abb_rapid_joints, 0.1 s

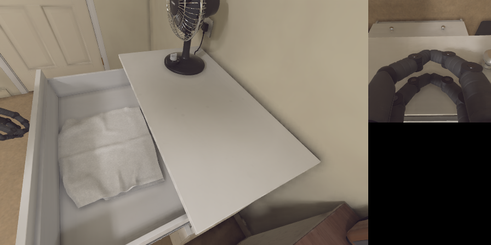R joints 20 28 28 -29 -80 -18, 554 -305 83, 0 -50 -87, 100 0 0, 0, tips 19 -3 146, 18 6 147, -18 5 145, -18 -4 145. Torso joints 657. Camera 13 -608 602, 55 -37 -75, -43 -89 12
MoveAbsJ [19.9,28.3,28.5,-28.5,-80.3,-17.6], vmax, fine, tool0;
g_MoveTo 0.0;
Set_thumb [18.9,-3.5,145.9];
Set_index [18.4,5.7,146.8];
Set_middle [-18.4,5.4,145.2];
Set_ring [-18.4,-3.9,145.4];
Set_torso [657.4];

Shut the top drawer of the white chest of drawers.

MoveAbsJ [23.0,34.0,34.2,-27.9,-78.9,-20.5], vmax, fine, tool0;
Set_thumb [18.8,23.0,129.2];
Set_index [18.4,-32.8,118.3];
Set_middle [-18.4,-29.5,121.2];
Set_ring [-18.4,31.2,120.4];
Set_torso [658.7];
